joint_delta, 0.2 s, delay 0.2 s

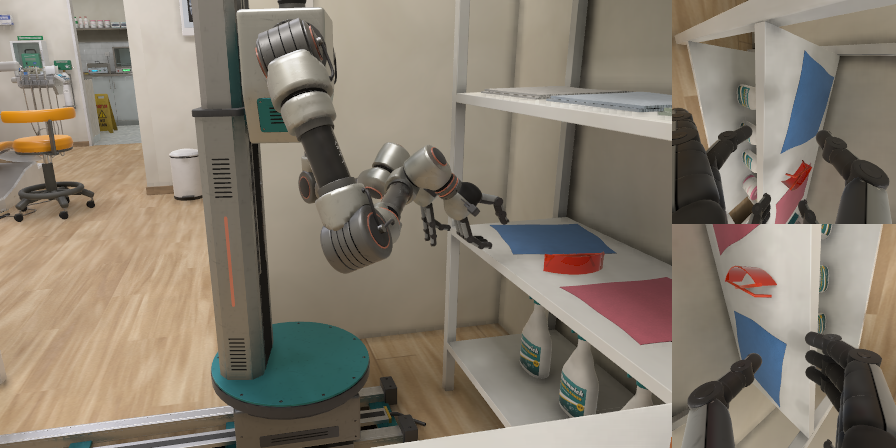R joints 19 28 -67 121 -11 -78 -119, 509 -86 81, 69 16 -70, -69 -15 -71, 50, tips 0 -35 145, 23 33 147, 0 33 147, -23 33 147. L joints -2 5 -57 113 -45 -87 -116, 452 71 80, 75 17 -64, 63 14 77, 74, tips 0 47 145, 23 -101 131, 0 -45 147, -23 -101 131. Torso joints 532. Base. Camera 199 -1324 477, -5 96 -29, 100 4 -3

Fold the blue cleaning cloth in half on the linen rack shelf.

R539453511460570453488501t500500500i500500500m500500500r500500500 L500500500500500500500501t500500500i500498498m500500500r500498498 B500500500
